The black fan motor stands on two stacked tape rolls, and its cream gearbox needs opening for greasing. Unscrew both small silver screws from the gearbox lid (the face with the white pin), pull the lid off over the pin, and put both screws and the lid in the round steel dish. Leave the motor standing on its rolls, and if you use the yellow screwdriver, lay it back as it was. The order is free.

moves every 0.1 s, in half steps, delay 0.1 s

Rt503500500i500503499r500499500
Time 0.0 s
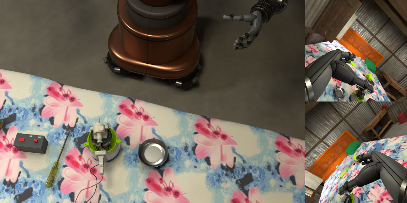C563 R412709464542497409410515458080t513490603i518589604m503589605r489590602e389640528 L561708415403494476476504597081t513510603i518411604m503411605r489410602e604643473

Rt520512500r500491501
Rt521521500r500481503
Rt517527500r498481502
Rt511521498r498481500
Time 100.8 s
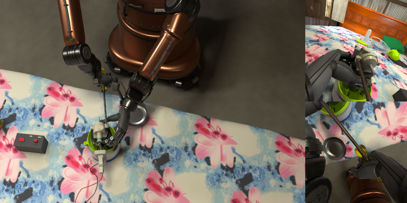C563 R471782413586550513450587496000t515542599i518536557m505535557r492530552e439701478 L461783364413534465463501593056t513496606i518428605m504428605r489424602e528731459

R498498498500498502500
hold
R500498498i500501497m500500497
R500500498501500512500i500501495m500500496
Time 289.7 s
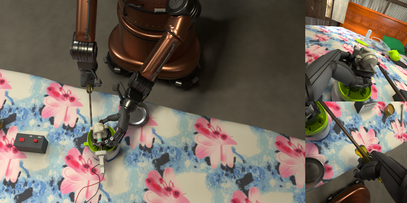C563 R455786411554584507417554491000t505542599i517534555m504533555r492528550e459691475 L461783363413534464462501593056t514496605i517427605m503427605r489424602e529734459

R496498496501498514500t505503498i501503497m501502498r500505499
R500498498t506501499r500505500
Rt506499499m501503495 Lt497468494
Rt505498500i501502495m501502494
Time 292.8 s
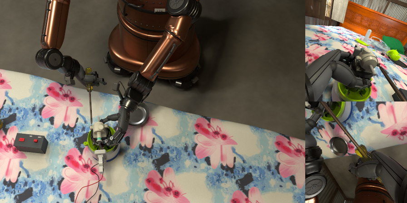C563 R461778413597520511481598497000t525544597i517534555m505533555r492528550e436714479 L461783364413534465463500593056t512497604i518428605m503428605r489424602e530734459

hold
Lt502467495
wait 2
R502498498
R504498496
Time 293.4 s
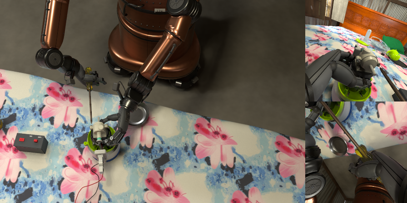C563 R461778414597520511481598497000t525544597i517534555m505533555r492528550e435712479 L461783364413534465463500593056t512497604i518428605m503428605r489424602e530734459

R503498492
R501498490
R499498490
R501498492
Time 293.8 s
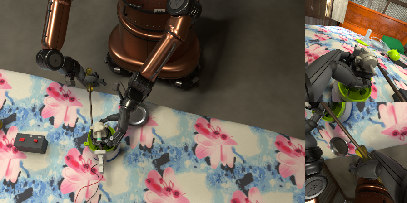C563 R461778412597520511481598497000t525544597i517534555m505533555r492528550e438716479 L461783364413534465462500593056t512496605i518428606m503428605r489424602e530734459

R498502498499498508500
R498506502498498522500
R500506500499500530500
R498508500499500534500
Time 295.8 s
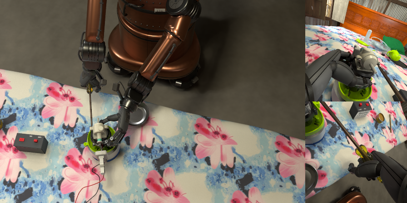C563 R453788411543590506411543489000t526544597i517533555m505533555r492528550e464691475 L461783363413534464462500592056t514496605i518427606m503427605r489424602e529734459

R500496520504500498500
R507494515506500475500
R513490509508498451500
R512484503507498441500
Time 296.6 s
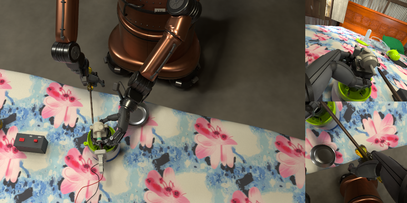C563 R459782414585551512449586494000t526544597i517533555m505533555r492528550e443696477 L461783364413534465463500593056t512496605i518428606m503428605r489424602e530734459

R504478502505500443500
R502486502503500464500
hold
hold
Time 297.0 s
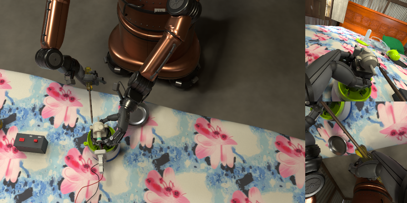C563 R461777414597520514480598497000t526544597i517533555m505533555r492528550e436713479 L461783364413534465463500593056t512496605i518428606m503428605r489424602e530734459

hold
R498500500
R496500500
R496500500
hold
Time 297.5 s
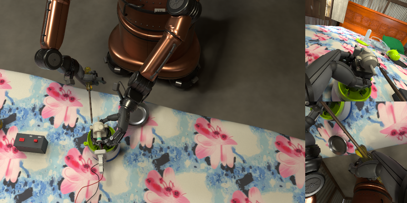C563 R460778414597520514481598497000t526544597i517533555m505533555r492528550e436715479 L461783364413534465463500593056t512496605i518428606m503428605r489424602e530734459

hold
Lt501467495i499520498r501506501
R502498496
R501500492
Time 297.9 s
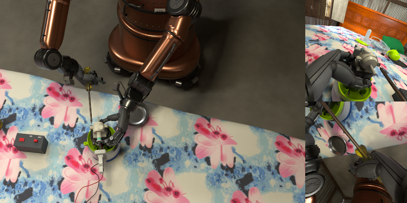C563 R460778414597520514481598497000t526544597i517533555m505533555r492528550e436715479 L461783364413534465463500593056t512496605i518428606m503428605r490424602e530734459

R501500490
hold
Lt502468495i499520497r500505500
hold
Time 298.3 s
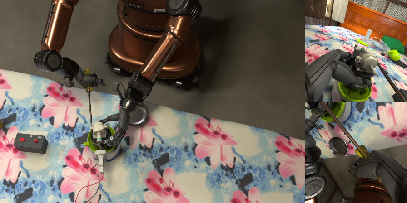C563 R460778412597520514480598497000t526544597i517533555m505533555r492528550e440722479 L461783364413534464462501593056t512496605i517428606m503428605r490423603e530734459

hold
R499498506
R499498514
R501498510500502498500
R504498502500504498500
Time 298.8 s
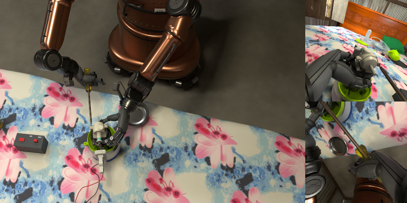C563 R460778413597520513481598497000t526544597i517533555m505533555r492528550e437716479 L461783364413534464462501593056t512497605i517428606m503428605r489424602e530734459

hold
R500498500
hold
hold
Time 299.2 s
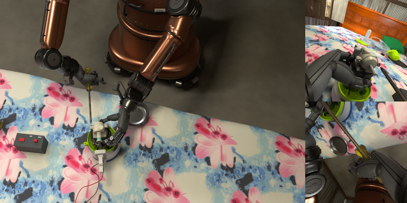C563 R460778413598518512482598497000t526544597i517533555m505533555r492528550e436714479 L461783364413534465463501593056t512497605i517428606m503428605r489424602e530734459

R502498500
hold
R502498502
hold
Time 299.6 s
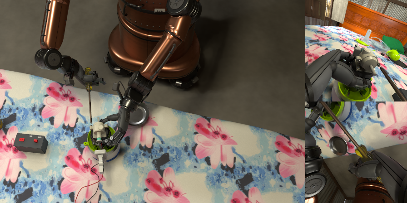C563 R461778413598519512482598497000t526544597i517533555m505533555r492528550e436714479 L461783364413534465463501593056t512497605i517428606m503428605r489424602e530734459

hold
R500500500
hold
hold
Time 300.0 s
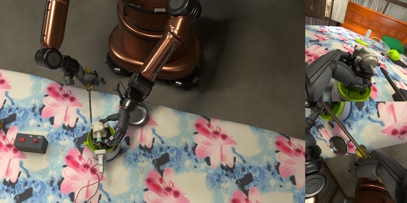C563 R461778414598519512482598497000t526544597i517533555m505533555r492528550e436714479 L461783364413534465463501593056t512497605i517428606m503428605r489424602e530734459

hold
R502498496
R501498492
R501500490
R501500490
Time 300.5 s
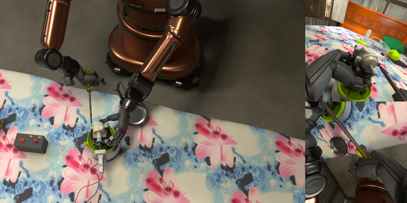C563 R461777413598519512482598497000t526544597i517533555m505533555r492528550e437716479 L461783364413534465463501593056t512497605i517428606m503428605r489424602e530734459

hold
R502498498500500502500
R502504502499500514500
R502508502499500528500
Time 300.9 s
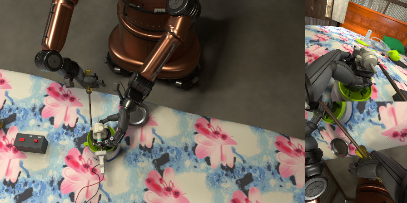C563 R461778411597519511481598497000t526544597i517533555m505533555r492528550e440722479 L461783363413534464462501593056t514496605i517427605m503427605r489424602e529734459

R496506502499498534500
R496510500499498536500
R498512498497500536500
R494510499497498536500 Lt498468495i500521497m501511499
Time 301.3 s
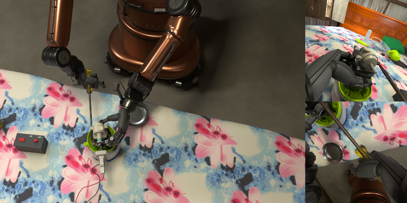C563 R460781411590541510459591495000t526544597i517533555m505533555r492528550e440705477 L461783363413534464462501593056t514496605i517427605m503427605r489424602e530734459

R492508499499498536500
R492508499499498538500
R492506499499498538500
R494506497499500536500
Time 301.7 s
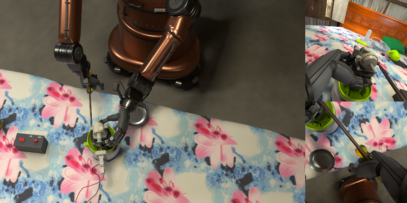C563 R458784411576564509436576492000t526544597i517533555m505533555r492528550e446695476 L461783363413534464462501593056t514496605i517427605m503427606r489424602e530734459

R492508497497500536500
R490508497497498536500
R490504497499498536500
R490504497499498534500
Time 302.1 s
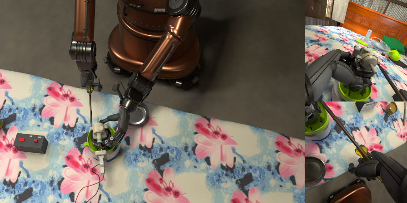C563 R455787411556582507418557490000t526544597i517533555m505533555r492528550e457691475 L461783363413534464462500593056t513496605i517427605m504427606r489423602e529734459

R494502497500498522500
hold
Lt497468494i500521497m500512498
hold
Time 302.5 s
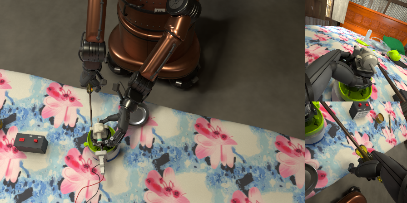C563 R453788411542590505410543489000t526544597i517533555m505533555r492528550e464691475 L461783363413534464462500592056t514496605i517427605m504427606r489423602e529734459

hold
R499498512
R502496522504500496500
R507494515506500475500
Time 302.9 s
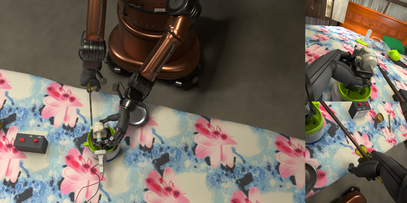C563 R453788412543590506410543489000t526544597i517533555m505533555r492528550e464689475 L461783364413534464462500593056t511496605i517428605m503427606r489423602e530734459

R513490509508498451500
R514486503507500441500
R514480501507500439500
R514478501506500437500
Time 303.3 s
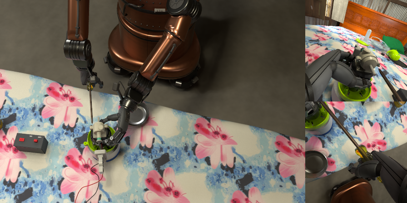C563 R457785414571570510431572492000t526544597i517533555m505533555r492528550e451690476 L461783364413534465463500593056t511496605i517428605m503428606r489423602e530734459

R510478501506500437500
R508478501506500437500 Lt501468495
R504480502505500441500
R500486502503500464500
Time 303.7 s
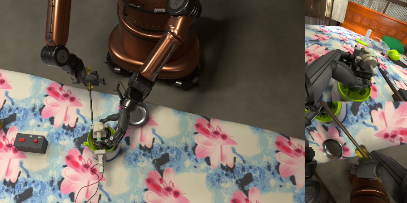C563 R461779414595530513471596497000t526544597i517533555m505533555r492528550e437705478 L461783364413534465463500593056t511496605i517428605m503428606r489423602e530734459

hold
hold
hold
hold
R498500496
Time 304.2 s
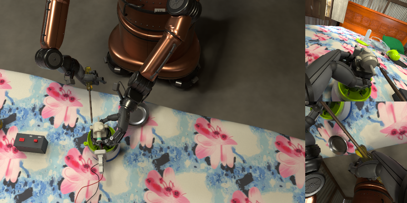C563 R461777414597519513481598497000t526544597i517533555m505533555r492528550e436714479 L461783364413534465463500593056t511496605i517428605m503428606r489423602e530734459

R497500492
R499500490
R501500490 Lt502468495
hold
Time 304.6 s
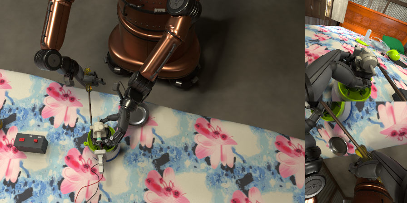C563 R460778413597520513481598497000t526544597i517533555m505533555r492528550e439719479 L461783364413534465463500593056t511496605i517428605m503428606r489423602e530734459

hold
hold
hold
R499498508
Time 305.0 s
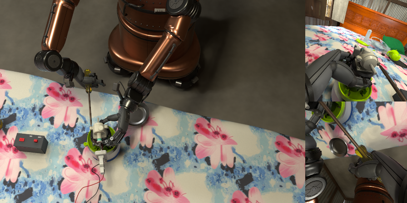C563 R460778412597520513481598497000t526544597i517533555m505533555r492528550e441724479 L461783363413534464462500593056t513496605i517428605m503428606r489423602e529734459

R500498520
R502494518502500498500
hold
R502498500
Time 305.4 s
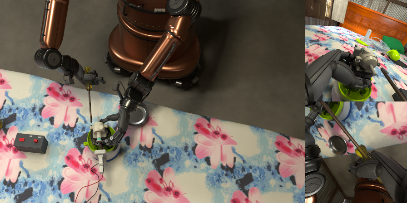C563 R460778414597518513482598497000t526544597i517533555m505533555r492528550e435714479 L461783364413534465463501593056t512496605i518428605m503428606r489423602e530734459

hold
hold
hold
R502500498
R501498494
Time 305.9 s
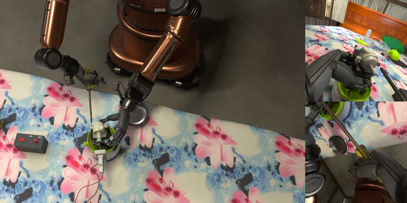C563 R461777414597518513482598498000t526544597i517533555m505533555r492528550e436714479 L461783364413534465463501593056t512496605i517428605m503428606r489423602e530734459

R501498490
R501500488
R501500492
hold
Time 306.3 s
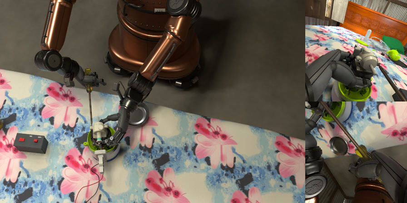C563 R461778412597519513482598498000t526544597i517533555m505533555r492528550e440722479 L461783364413534464462501593056t513496605i517428605m503428606r489423602e530734459

hold
R500496502
hold
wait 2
R499498508
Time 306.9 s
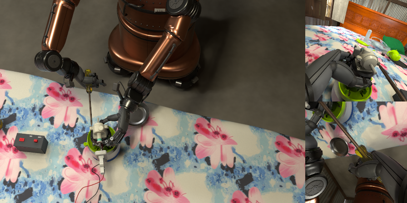C563 R461778411597519512482598497000t526544597i517533555m505533555r492528550e441724479 L461783363413534464462500593056t513496605i517428605m503428606r489424602e529734459

R500498518
R499496516
hold
R500500500500500502500
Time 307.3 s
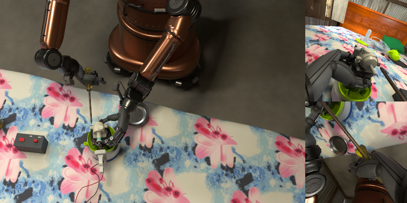C563 R461777414598518512482598497000t526544597i517533555m505533555r492528550e436714479 L461783364413534465462501593056t512496605i517428605m503428606r489424602e530734459

R500500500
hold
hold
R500502500499500508500
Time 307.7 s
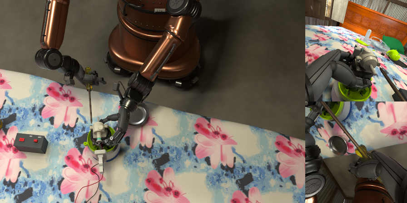C563 R461778414597519512481598498000t526544597i517533555m505533555r492528550e436714479 L461783364413534465463501593056t512496605i517428605m503428606r489424602e530734459

R500502500499500514500
R500502502499500510500
hold
hold
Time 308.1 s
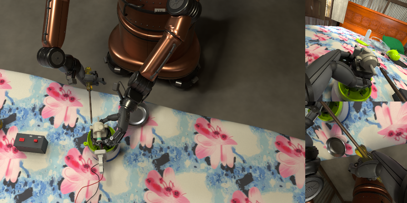C563 R460779414596526512475597497000t526544597i517533555m505533555r492528550e436710479 L461783364413534465463501593056t512496605i517428605m503428606r489424602e530734459

hold
R500498498
R500498496
R501498492
R503498490
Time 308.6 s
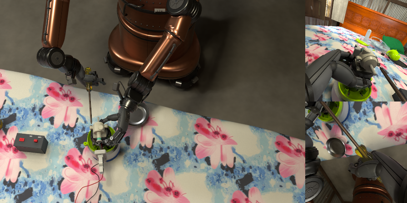C563 R460779413596526512475597497000t526544597i517533555m505533555r492528550e436710479 L461783364413534465463501593056t512496605i517428605m503428606r489424602e530734459

R501498488
R501498490 Lt502468495
R502496496500500504500
R502500500499500514500
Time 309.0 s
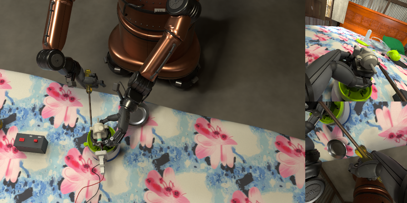C563 R460779411596526512475597497000t526544597i517533555m505533555r492528550e439716478 L461783363413534464462501593056t514496605i517428605m503428606r489424602e530734459

R496506500498498526500
R496508500499498532500
R496510498497498532500
R494510499497498534500
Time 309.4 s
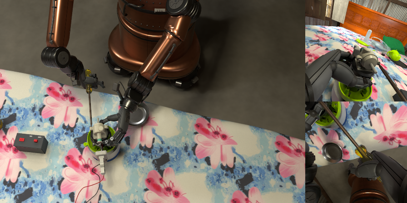C563 R460781411590541511459591495000t526544597i517533555m505533555r492528550e440706477 L461783363413534464462501592056t514496605i517428605m503428606r489424602e529734459

R492506499499498534500
R496506498499500534500 Lt499468495r501505500
R496506498499500534500
R492504497499498534500
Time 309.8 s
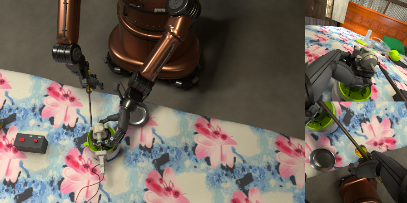C563 R458784411578562510438578493000t526544597i517533555m505533555r492528550e446697476 L461783363413534464462501593056t514496605i517428605m503428606r489424602e529734459

R492506497499498532500
R492508497497498532500
R490508497497498534500
R490504497499498534500 Lt498468495
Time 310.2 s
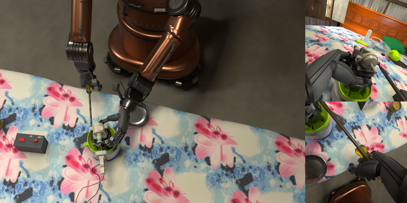C563 R455786411560579508421561490000t526544597i517533555m505533555r492528550e454692475 L461783363413534464462501592056t514496605i517428605m503428606r489424602e529734459

R494500499501500532500
R496502498500500520500
R498500496501498508500
hold
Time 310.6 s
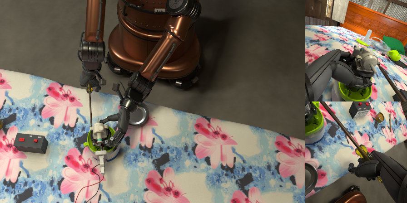C563 R453787411542590506410543489000t526544597i517533555m505533555r492528550e464691475 L461783363413534464462500592056t514496605i517428605m503427606r489424602e529734459

hold
hold
R499498512
R502496522504500496500 Lt497468494
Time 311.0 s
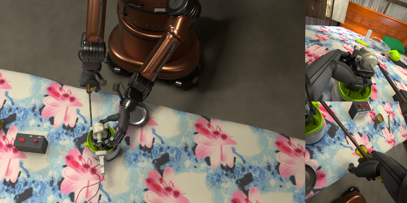C563 R452787411542591506410542489000t526544597i517533555m505533555r492528550e464691475 L461783363413534464462500592056t513496605i517428605m503428606r489424602e529734459

R509494515506500475500
R515492507506500455500
R512488503505500445500
R514482503507500443500
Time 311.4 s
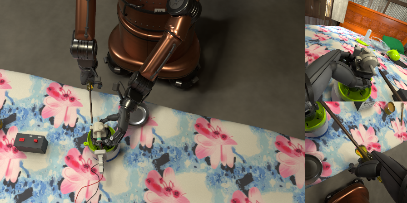C563 R456786414561579509422562491000t526544597i517533555m505533555r492528550e456689476 L461783364413534465463500593056t511497604i517428605m503428606r490423602e530734459

R514480501507500443500
R512482501505500441500
R508482501505500441500 Lt501468495i500520498
R504480502505500445500
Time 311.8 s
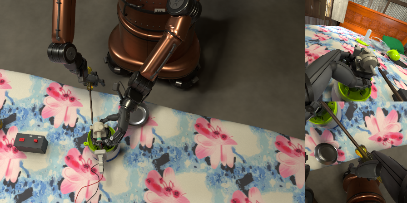C563 R460781414588545512455589495000t526544597i517533555m505533555r492528550e441698478 L461783364413534465463500593056t511497604i517428605m503428606r490423602e530734459

R502486502503500466500
hold
hold
hold
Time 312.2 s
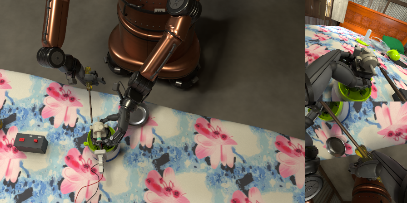C563 R460778414596526513474597497000t526544597i517533555m505533555r492528550e436710479 L461783364413534465463500593056t512497604i518428606m503428606r490424602e530734459

R498502500
hold
hold
Lt502467495
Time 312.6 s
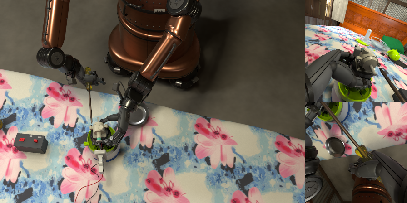C563 R460779414596526513474597497000t526544597i517533555m505533555r492528550e436710479 L461783364413534465463500593056t512497604i518428606m503428606r490424602e530734459

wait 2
R500498498
R499496494
R499496490
R501498488
R501500490
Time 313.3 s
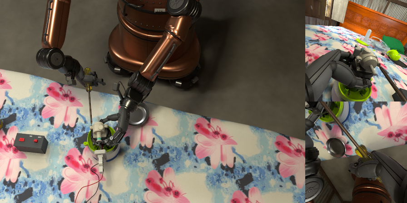C563 R460778413596526513474597497000t526544597i517533555m505533555r492528550e437713478 L461783364413534465463500593056t512496605i518428606m503428606r490424602e530734459

hold
R502500498499500506500
R502506500498500520500
R498506502499498530500
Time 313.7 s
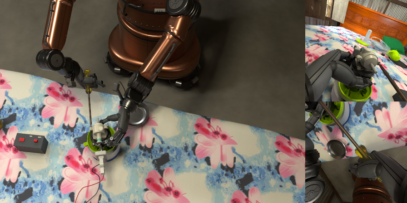C563 R460779411595528512473596496000t526544597i517533555m505533555r492528550e439715478 L461783363413534464462500593056t514496605i518427606m503427606r490424602e529734459

R496506500499498532500
R494508499499498534500
R494508499499498534500
R494510499497498534500
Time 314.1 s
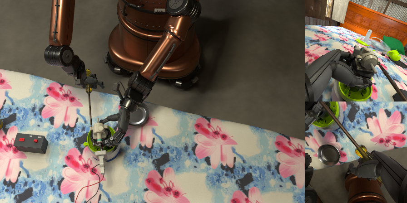C563 R459782411586549512451587494000t526544597i517533555m505533555r492528550e441702477 L461783363413534464462500593056t514496605i518427606m503427606r490424602e530734459

R494508499497498532500
R494506499499498532500
R492506497499498534500
R492504497499498534500
